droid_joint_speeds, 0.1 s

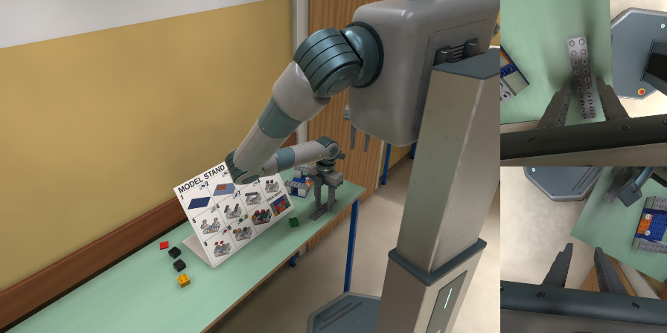R joints 48 48 -81 137 54 -94 141, 362 -201 208, 0 0 -100, 83 56 0, 39. L joints 38 16 -95 103 -144 85 17, 336 -7 21, 0 0 -100, -97 -26 0, 46. Torso joints 915. Base. Camera -449 701 853, 76 -39 -52, -49 -87 -8

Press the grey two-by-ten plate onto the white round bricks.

[0.00, 0.00, 0.00, 0.00, 0.00, 0.00, 0.00, 0.70, 0.00, -0.01, 0.00, -0.04, 0.00, -0.02, -0.01, 0.64, 0.000, 0.000, 0.000, 0.00]
